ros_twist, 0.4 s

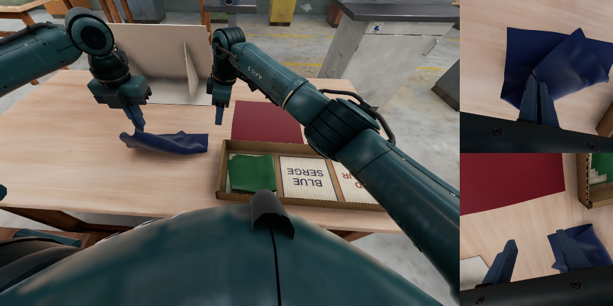R 534 122 77, -2 14 -99, -100 -9 0, 56. L 410 317 124, 0 0 -100, 12 -99 0, 2. Base. Head 10 52. Camera 103 13 442, 61 11 -79, 17 -98 0

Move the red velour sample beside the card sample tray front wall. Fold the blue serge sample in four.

right_twist: {linear: {x: 0.000, y: 0.000, z: 0.000}, angular: {x: 0.00, y: 0.00, z: 0.00}}
right_gripper: {position: 0.056}
left_twist: {linear: {x: -0.107, y: 0.030, z: -0.013}, angular: {x: 0.00, y: -0.01, z: 0.22}}
left_gripper: {position: 0.004}
cmd_vel: {linear: {x: 0.000, y: 0.000}, angular: {z: 0.000}}
head: {pan: 0.00, tilt: 0.00}
